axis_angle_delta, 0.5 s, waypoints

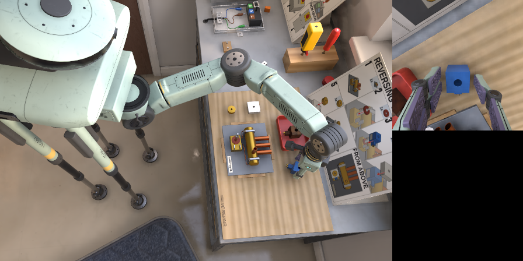R 803 -78 52, 0 -1 -100, -25 -97 0, 53. Base. Camera 510 -438 1053, -7 39 -92, 98 17 0

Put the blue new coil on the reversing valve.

position: 0.0 0.0 0.0; rotation: 0.70 0.12 -0.71 0.7; gripper: 2.9
base: 0.0 0.0 0.0
